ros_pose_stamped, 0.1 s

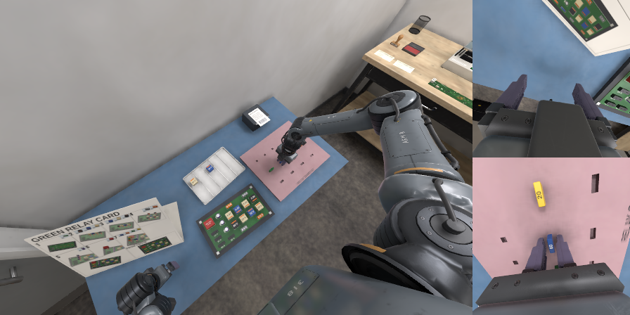R 364 -473 888, 0 0 -100, -100 -2 0, 23. L 276 250 960, 0 0 -100, 17 -99 0, 94. Base. Camera 209 -38 1739, 34 -27 -90, -61 -79 0
right_pose: {position: {x: 0.3638, y: -0.4732, z: 0.8875}, orientation: {x: -0.715, y: 0.699, z: 0.000, w: 0.000}}
right_gripper: {position: 0.0233}
left_pose: {position: {x: 0.2756, y: 0.2505, z: 0.9603}, orientation: {x: -0.997, y: -0.084, z: 0.000, w: 0.001}}
left_gripper: {position: 0.0940}
base: {forward: 0.0000, left: 0.0000, turn_left: 0.000}

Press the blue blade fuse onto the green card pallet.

right_pose: {position: {x: 0.3646, y: -0.4738, z: 0.8875}, orientation: {x: -0.715, y: 0.699, z: -0.001, w: 0.000}}
right_gripper: {position: 0.0003}
left_pose: {position: {x: 0.2757, y: 0.2505, z: 0.9601}, orientation: {x: -0.996, y: -0.084, z: 0.000, w: 0.001}}
base: {forward: -0.0001, left: 0.0001, turn_left: 0.000}
